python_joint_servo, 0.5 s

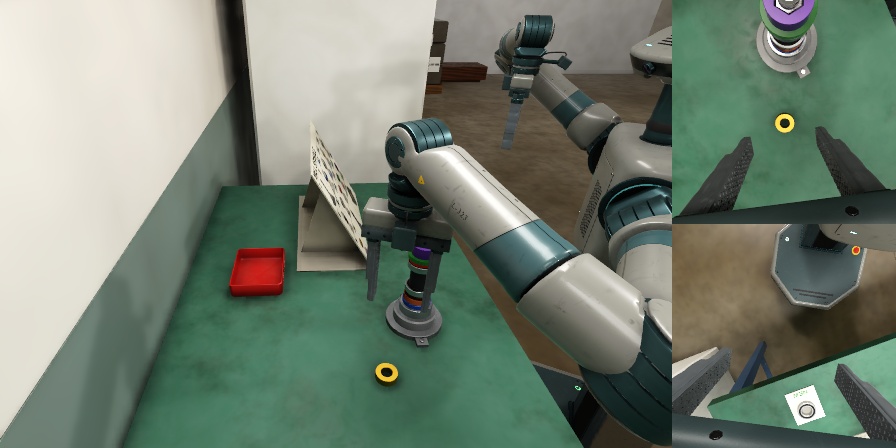R joints 118 38 -68 130 -47 103 -78, 339 -155 273, 0 0 -100, 0 100 0, 128. L joints 136 80 -112 114 106 -107 133, 437 498 178, 1 0 -100, -99 -14 -1, 77. Torso joints 605. Base. Camera 321 998 616, 36 -78 -51, -90 -43 1
right.servo_j([2.056, 0.659, -1.183, 2.276, -0.816, 1.791, -1.359])
right.gripper.move(0.128)
left.servo_j([2.365, 1.389, -1.955, 1.989, 1.857, -1.871, 2.328])
left.gripper.move(0.077)
torso.move(0.605)
base.move(0.000, 0.000, 0.000)

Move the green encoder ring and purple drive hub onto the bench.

right.servo_j([2.057, 0.658, -1.183, 2.276, -0.816, 1.790, -1.358])
left.servo_j([2.410, 1.162, -1.883, 2.074, 2.076, -1.820, 2.634])
